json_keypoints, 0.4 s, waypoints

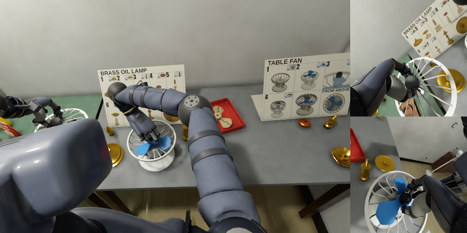R 475 34 162, 0 1 -100, -62 -79 0, 36, tips 15 21 125, 24 72 125, 6 73 125, -10 41 62, -22 40 57. L 450 371 287, 0 -1 -100, -100 0 0, 32, tips 16 -21 124, 25 -68 126, 7 -68 125, -10 -43 56, -22 -42 51. Camera 28 -159 820, 64 12 -76, 8 -99 -8
{"right": {"points": [475.5, 33.5, 281.7, 492.7, 56.6, 161.9, 458.0, 12.2, 161.6], "thumb": [15.2, 21.2, 124.6], "index": [23.6, 72.4, 125.4], "middle": [6.0, 72.6, 124.9], "ring": [-10.4, 40.9, 62.5], "little": [-21.7, 39.7, 56.5]}, "left": {"points": [450.2, 371.5, 407.1, 424.1, 370.8, 287.2, 476.1, 370.9, 287.1], "thumb": [15.8, -21.0, 124.5], "index": [24.5, -68.3, 125.5], "middle": [6.9, -67.7, 125.3], "ring": [-9.9, -42.6, 55.8], "little": [-21.9, -42.0, 50.8]}}

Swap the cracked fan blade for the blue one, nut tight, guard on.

{"right": {"points": [475.6, 33.8, 281.2, 469.7, 61.9, 161.3, 480.8, 6.3, 161.1], "thumb": [15.3, 21.8, 124.6], "index": [23.6, 72.5, 125.4], "middle": [5.9, 72.1, 124.9], "ring": [-10.4, 41.2, 65.8], "little": [-21.8, 39.8, 58.1]}, "left": {"points": [450.3, 370.5, 407.7, 431.6, 369.9, 287.7, 468.9, 369.9, 287.7], "thumb": [20.0, -57.0, 112.4], "index": [21.4, -48.7, 119.4], "middle": [6.1, -51.8, 119.0], "ring": [-10.1, -42.1, 56.3], "little": [-21.5, -42.0, 50.8]}}
